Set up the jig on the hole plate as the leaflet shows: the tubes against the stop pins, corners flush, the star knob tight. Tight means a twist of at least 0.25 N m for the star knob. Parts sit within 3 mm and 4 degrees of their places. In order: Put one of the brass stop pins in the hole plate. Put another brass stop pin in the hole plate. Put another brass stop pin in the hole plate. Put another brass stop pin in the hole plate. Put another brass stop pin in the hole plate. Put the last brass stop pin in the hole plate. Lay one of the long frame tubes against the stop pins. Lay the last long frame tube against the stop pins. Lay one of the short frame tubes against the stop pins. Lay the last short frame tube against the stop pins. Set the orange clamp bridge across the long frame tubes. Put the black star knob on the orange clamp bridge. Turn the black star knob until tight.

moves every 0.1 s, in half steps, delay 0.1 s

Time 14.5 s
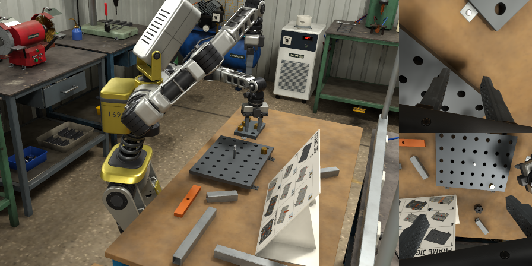C526 R549618630500600500509500600110e509595579 L566708692500600500599500513044e510656742

L466508610
L466512604
L476530577
L488550543
L497554516
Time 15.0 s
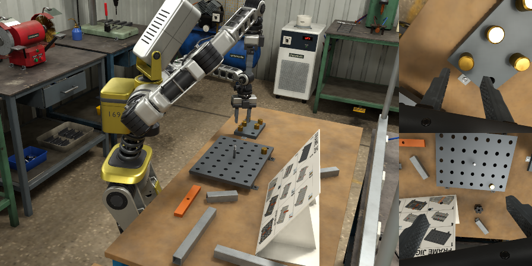C526 R549618630500600500509500600110e509595579 L558713717500600500599500513044e494653751

L500546504
L500526498
L500508498
hold
L500500500
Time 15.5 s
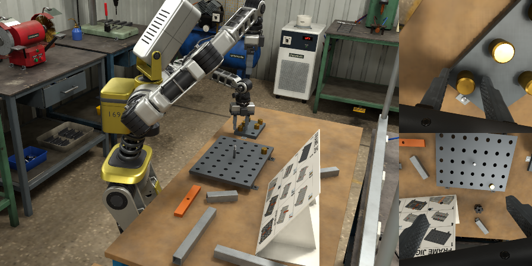C526 R549618630500600500509500600110e509595579 L557721718500600500599500513044e494655751

L500500500500500500470
hold
hold
hold
L500494500
L500468500
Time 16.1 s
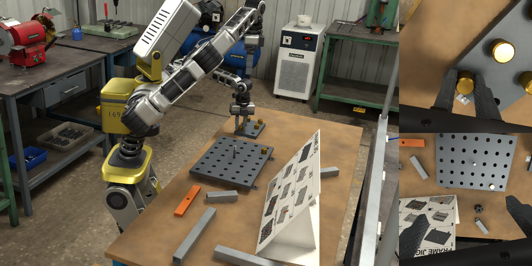C526 R549618630500600500509500600110e509595579 L557721718500600500599500513024e494655751

L496438496
L483424475
L467426446
L450452419
L437480398
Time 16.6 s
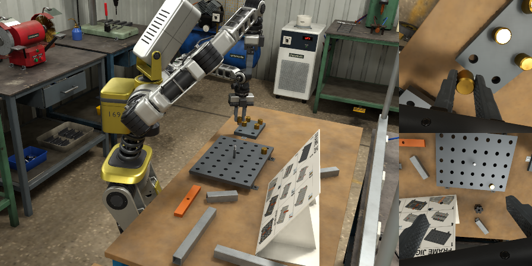C526 R549618630500600500509500600110e509595579 L552705710501600500599499513024e493652752

L432494388e531506486
L432496384e547506477
L436504390
L441514403
L461534436
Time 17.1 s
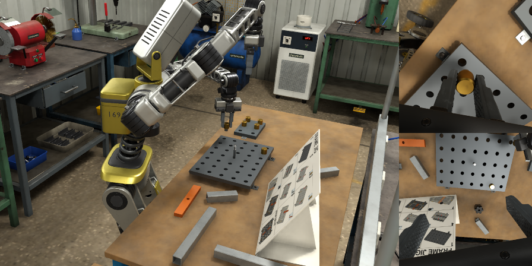C526 R549618630500600500509500600110e509595579 L535704681500600501599499513024e506655745

L482548471
L494534494
hold
L500500500
hold
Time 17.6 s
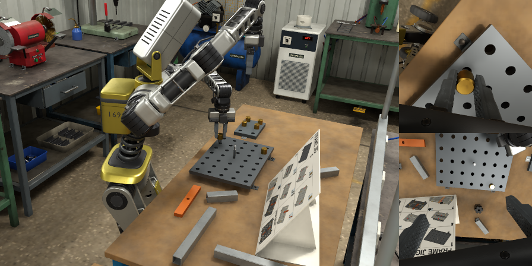C526 R549618630500600500509500600110e509595579 L531712675500600500599500513024e507658743

hold
L502504500
L504508498
L504514498
L502518500
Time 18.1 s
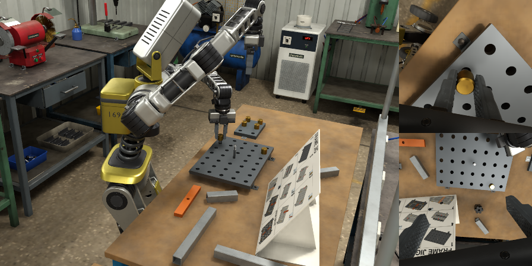C526 R549618630500600500509500600110e509595579 L531714675500600500599500513024e508659743

L500512500
hold
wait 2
L500510500
L500502502
L500496502
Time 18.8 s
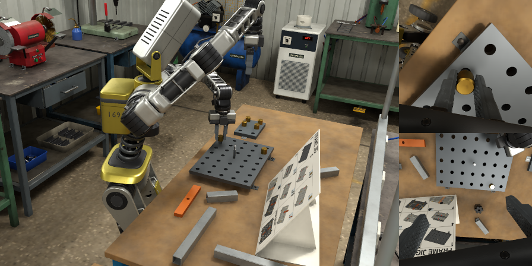C526 R549618630500600500509500600110e509595579 L531714675500600500599500513024e508659743

L500502502
L500510500
L500510500
hold
hold
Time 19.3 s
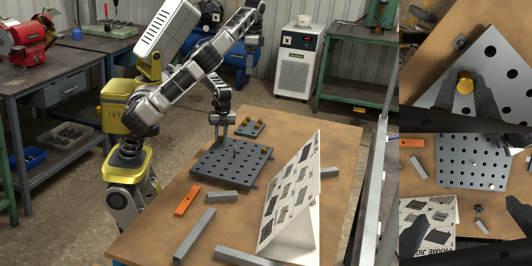C526 R549618630500600500509500600110e509595579 L531715675500600500599500513024e507660743

hold
L500506498
L500512498500500500516
L500510498
hold
hold
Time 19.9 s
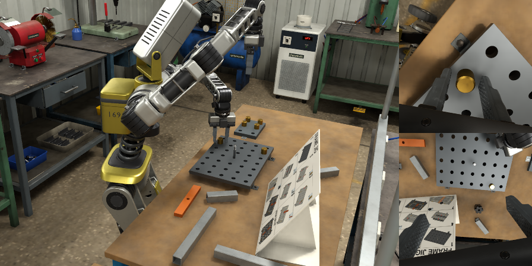C526 R549618630500600500509500600110e509595579 L531717675500600500599500513040e507660743

L500496502500500500503
L502472504
L508448508
L534452536
L562470567
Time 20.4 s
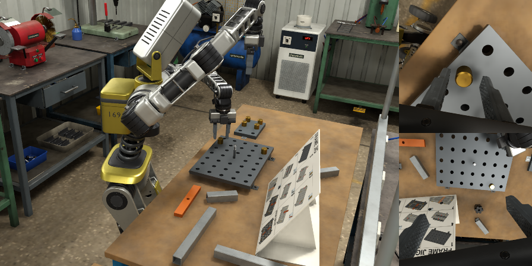C526 R549618630500600500509500600110e509595579 L533710677500600500599500513043e506657744

L578488584
L581498587
L583504589500500500500
L583506591
L583506591
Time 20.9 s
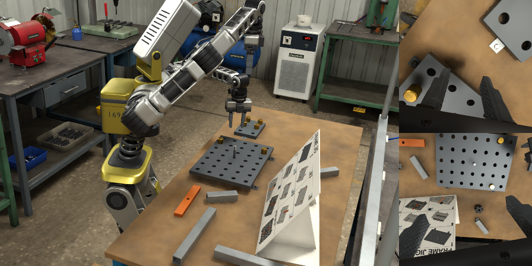C526 R549618630500600500509500600110e509595579 L554708700499600500599501513043e501654748

L583504591
L583506589
L580512582
L559534561
L536552534
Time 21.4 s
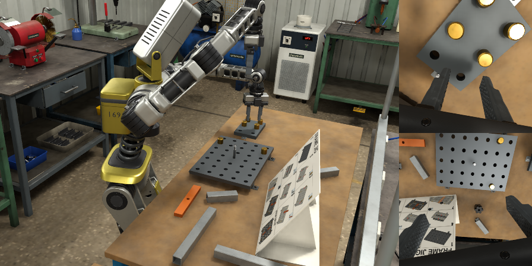C526 R549618630500600500509500600110e509595579 L576710723499600499599501513043e508656743

L515558515e511512491
L506548504
L502528498
hold
hold
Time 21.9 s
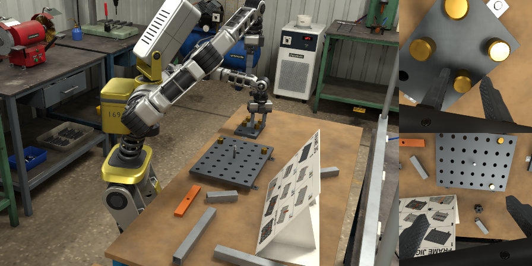C526 R549618630500600500509500600110e509595579 L579721726500600500599500513043e509658742

L498500500
hold
L496500500
L494500498500500500471
L494500498
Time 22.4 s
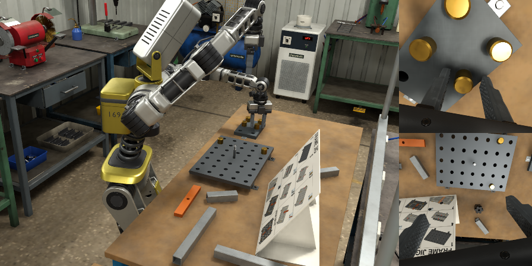C526 R549618630500600500509500600110e509595579 L578721726500600500599500513043e509658742

hold
hold
L500494500
L500468500
L500440496
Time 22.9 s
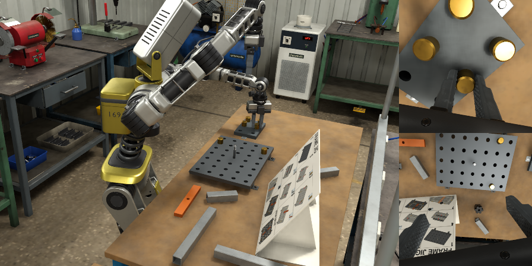C526 R549618630500600500509500600110e509595579 L578719725500600500599500513024e508658743

L495424474
L491426441
L485452409
L480480387
L479494377
